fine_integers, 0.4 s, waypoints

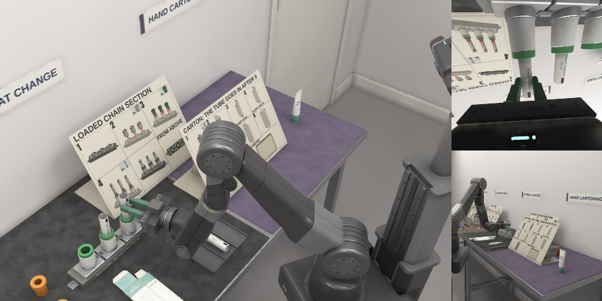R 533 -401 149, 72 -69 0, 69 72 -1, 23. Base. Camera 669 663 1307, -28 -69 -67, -93 37 2
53316,-40140,14900,5930,14931,-6061,2303,0,0,0

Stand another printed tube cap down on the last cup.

53246,-40176,13339,6017,14938,-5959,2014,-40,34,-2
